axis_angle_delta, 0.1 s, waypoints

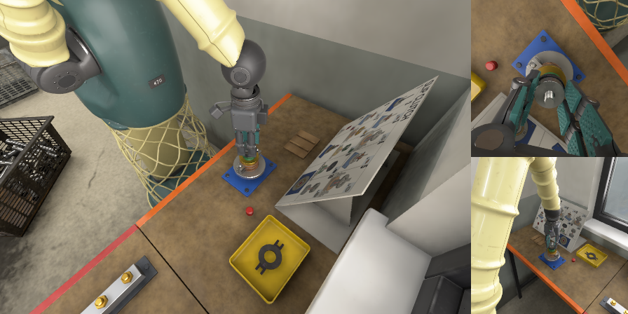R 601 22 138, 1 1 -100, -51 86 1, 37. Base. Camera 874 -261 588, -47 40 -79, 71 70 -7

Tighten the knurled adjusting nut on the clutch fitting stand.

position: 0.0 0.0 0.0; rotation: -0.04 0.99 -0.11 0.1; gripper: 0.1
base: 0.1 0.0 0.0
